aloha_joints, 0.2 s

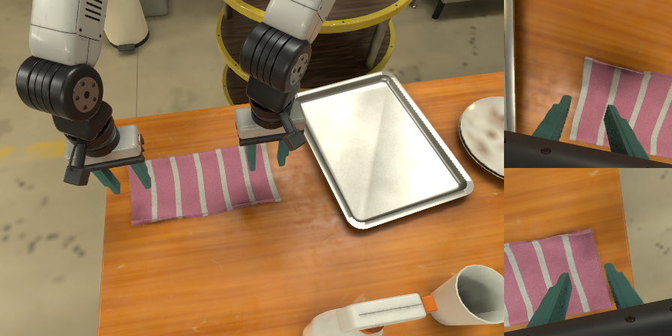R joints 34 48 0 79 -8 49 -31, 599 -498 63, 0 3 -100, 4 -100 -3, 48. L joints -35 60 2 76 -11 49 46, 588 -232 62, 0 -2 -100, 4 -100 2, 48. Camera 945 -308 654, -50 6 -86, 15 99 -1
[-0.617, 1.044, 0.038, 1.332, -0.193, 0.850, 0.807, 0.44, 0.587, 0.834, -0.002, 1.379, -0.144, 0.854, -0.533, 0.44]

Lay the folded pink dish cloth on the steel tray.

[-0.598, 1.057, 0.059, 1.394, -0.179, 0.749, 0.799, 0.44, 0.634, 0.867, 0.023, 1.389, -0.121, 0.834, -0.576, 0.44]
